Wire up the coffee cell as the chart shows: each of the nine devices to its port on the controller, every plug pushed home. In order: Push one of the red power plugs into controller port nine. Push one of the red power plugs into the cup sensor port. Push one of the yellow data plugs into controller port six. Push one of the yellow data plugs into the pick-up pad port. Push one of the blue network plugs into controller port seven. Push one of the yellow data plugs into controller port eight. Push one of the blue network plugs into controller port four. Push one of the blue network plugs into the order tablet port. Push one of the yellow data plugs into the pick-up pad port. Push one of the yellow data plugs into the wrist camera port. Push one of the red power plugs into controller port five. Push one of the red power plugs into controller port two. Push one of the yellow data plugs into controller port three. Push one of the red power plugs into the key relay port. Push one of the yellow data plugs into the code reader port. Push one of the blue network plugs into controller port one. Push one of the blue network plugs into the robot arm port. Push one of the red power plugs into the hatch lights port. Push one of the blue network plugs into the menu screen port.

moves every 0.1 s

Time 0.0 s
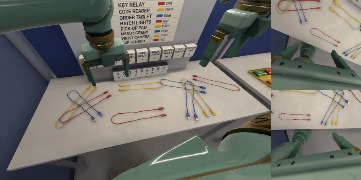C549 R568546322500600500591500541110e619491270 L481565319500600500592500540110e422512277 E476549

hold
E500490
E500465
E500433
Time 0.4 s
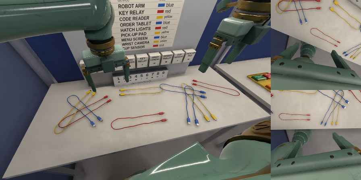C545 R568548321500600500591500541110e619493269 L481566318500600500592500540110e422513276 E476545

E500408
E500401
E500418
hold
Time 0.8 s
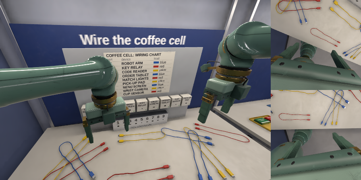C523 R567556319500600500591500541110e619501267 L480574315500600500591500540110e422521272 E476523

hold
hold
hold
hold
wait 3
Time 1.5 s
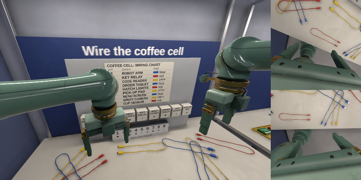C520 R567557319500600500591500541110e619502267 L480575315500600500591500540110e422522272 E476520

B503495497
B508488493
R502501502 B514480489
B518473485
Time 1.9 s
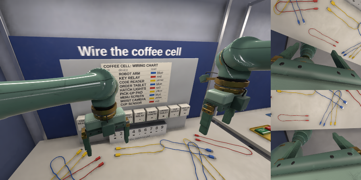C520 R567557319500600500591499541110e619502268 L481575315500600501591500540110e422522273 E476520

B521468482
B524463479
L501499499 B526460478
B527458477
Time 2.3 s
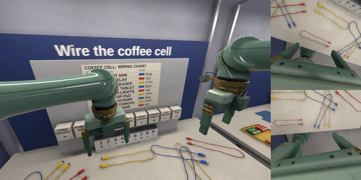C520 R567557319500600500591500541110e619502267 L481575315500600500591500540110e422522272 E476520

B528458476
B527460477
B525462479
B522466481
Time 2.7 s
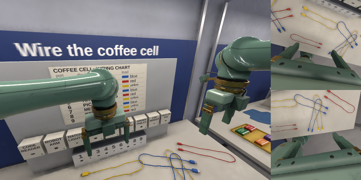C520 R567557319500600500591500541110e619502267 L481575315500600500591500540110e422522272 E476520

B519471484
B514479488
B509486492
hold
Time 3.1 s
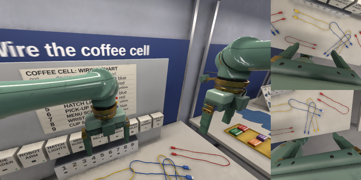C520 R567557319500600500591500541110e618502267 L480575315500600500591500540110e422522272 E476520

hold
hold
hold
hold
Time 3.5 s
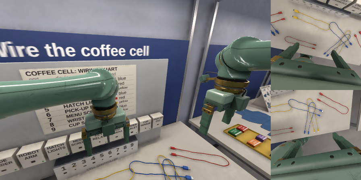C520 R567557319500600500591500541110e619502267 L481575315500600500591500540110e422522272 E476520

hold
hold
hold
hold
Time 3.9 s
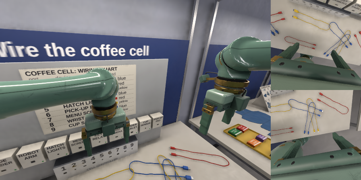C520 R567557319500600500591500541110e619502267 L481575315500600500591500540110e422522272 E476520

hold
R500501500e498499498 L500501500
R500507500e497503499 L500507500e501499499
R499515501e501517503 L499516500e501501499
R500523502e503527506 L500523500e500507500
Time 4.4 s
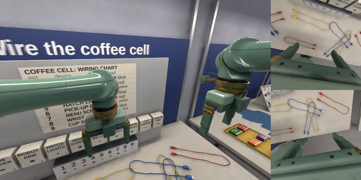C520 R568558318500600500591500541110e619502267 L481576314500600500591500540110e423520271 E476520

R500528504e500525505 L500526501e499512502
R499526504499500499500e496519506 L500523500e499513502
R497523503498500499500e495518508 L499520499e499514502
R497523504498500499500e495519509 L499519499e499514503
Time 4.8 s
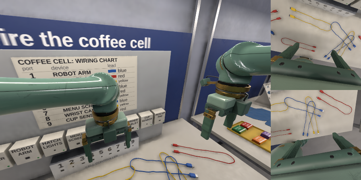C520 R568560317501600498591500541110e619502267 L482577311500600500591500540110e423516269 E476520

R498524505498500499500e496520509 L500520500e499514503
R498524505498500499500e496520509 L501519500e499513502
R498521504e495519507 L501515498e500511502
R498511502e496513502 L500507498e500505499
